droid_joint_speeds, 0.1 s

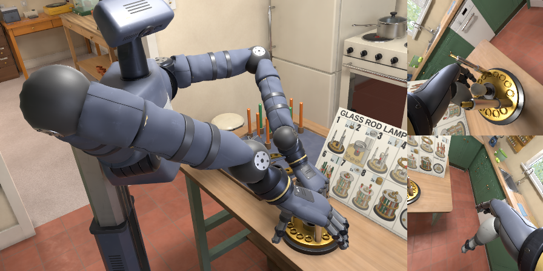R joints 7 135 -21 133 89 -23 47, 414 -372 340, 0 0 -100, 100 0 0, 96, tips 15 -12 123, 21 106 124, 4 106 125, -13 107 122, -28 104 102. L joints 90 20 -121 101 -136 33 -132, 505 -22 111, 13 7 -99, -50 87 -1, 27, tips 15 -18 124, 15 -75 125, 6 -44 74, -10 -41 65, -21 -39 60. Torso joints 776. Base. Camera 287 -917 892, -8 87 -49, 99 3 -11

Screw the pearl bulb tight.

[0.00, 0.00, 0.00, 0.00, 0.00, 0.00, 0.00, 0.00, 0.000, 0.000, 0.000, 0.000, 0.000, 0.000, 0.000, 0.000, 0.000, 0.000, 0.000, 0.000, 0.000, 0.000, 0.000, -0.13, 0.01, 0.17, 0.05, -0.21, 0.38, 0.37, 0.72, 0.000, 0.000, 0.000, 0.000, 0.000, 0.000, 0.000, 0.000, 0.000, 0.000, 0.000, 0.000, 0.000, 0.000, 0.000, 0.000, 0.000, 0.000, 0.00]
